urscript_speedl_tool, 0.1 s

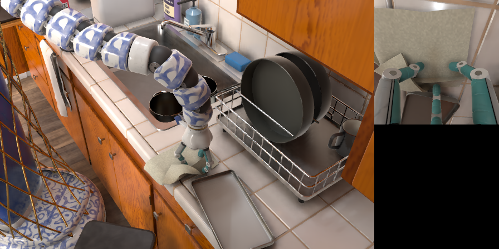R 30 945 872, 0 100 0, 99 0 17, 58, tips 0 -37 147, 32 18 146, -32 18 147. Camera 964, 0 67 74, 100 0 0

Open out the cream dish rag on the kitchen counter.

speedl(in_tool([0.005, -0.005, 0.001, 0.00, 0.00, 0.00]), a=5)
rq_move(145)
set_thumb([0.000, -0.034, 0.002])
set_index([0.034, 0.027, -0.001])
set_middle([-0.022, 0.022, -0.003])
